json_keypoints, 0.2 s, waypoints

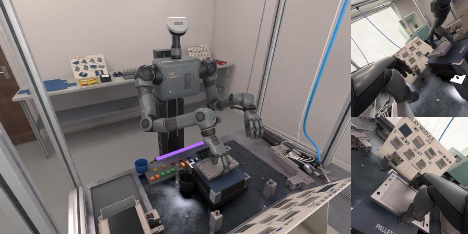R 632 -53 132, -1 0 -100, 100 9 -1, 86, tips 17 -3 124, 28 99 124, 6 99 125, -14 42 57. L 550 205 163, 42 -20 -88, -81 35 -47, 55, tips 17 -11 124, 27 -82 125, 6 -83 125, -16 -84 121. Base. Camera 1126 -445 692, -82 33 -47, 38 92 -3
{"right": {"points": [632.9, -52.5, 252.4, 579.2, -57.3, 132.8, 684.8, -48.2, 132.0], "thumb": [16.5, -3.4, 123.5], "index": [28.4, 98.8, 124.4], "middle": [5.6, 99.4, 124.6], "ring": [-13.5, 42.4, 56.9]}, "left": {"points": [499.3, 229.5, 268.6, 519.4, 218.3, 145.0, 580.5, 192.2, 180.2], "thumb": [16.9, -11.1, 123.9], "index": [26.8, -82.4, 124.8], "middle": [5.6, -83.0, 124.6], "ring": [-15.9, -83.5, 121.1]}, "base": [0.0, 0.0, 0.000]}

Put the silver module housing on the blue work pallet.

{"right": {"points": [633.9, -46.8, 243.2, 588.0, -50.3, 123.3, 679.1, -42.4, 123.1], "thumb": [18.5, 28.0, 124.1], "index": [26.4, 79.9, 126.4], "middle": [5.6, 85.6, 124.6], "ring": [-13.3, 41.6, 57.3]}, "left": {"points": [498.4, 229.1, 269.1, 518.5, 217.8, 145.5, 579.6, 191.6, 180.7], "thumb": [17.0, -10.9, 123.9], "index": [26.6, -83.3, 124.8], "middle": [5.6, -82.7, 124.7], "ring": [-16.3, -83.9, 121.1]}, "base": [-0.1, 0.0, -0.001]}
